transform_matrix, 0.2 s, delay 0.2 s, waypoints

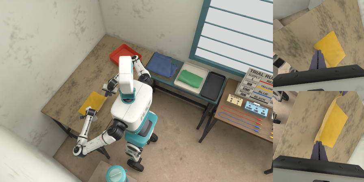R 419 -129 893, 38 12 -92, 88 27 40, 2. L 425 109 893, 35 -19 -92, 80 -45 40, 2. Base. Camera -357 589 2596, 27 -45 -85, -89 -46 -4
right matrix: -0.292 0.877 0.382 0.419 0.956 0.268 0.115 -0.129 -0.002 0.399 -0.917 0.893; gripper: 0.002
left matrix: 0.486 0.801 0.351 0.425 0.874 -0.446 -0.193 0.109 0.002 0.400 -0.916 0.893; gripper: 0.002
base: 0.000 0.000 0.000

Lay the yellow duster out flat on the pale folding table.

right matrix: -0.292 0.898 0.330 0.381 0.956 0.272 0.106 -0.126 0.005 0.347 -0.938 0.868
left matrix: 0.485 0.820 0.304 0.378 0.875 -0.454 -0.170 0.108 -0.001 0.348 -0.937 0.868; gripper: 0.001
base: -0.001 0.000 0.000
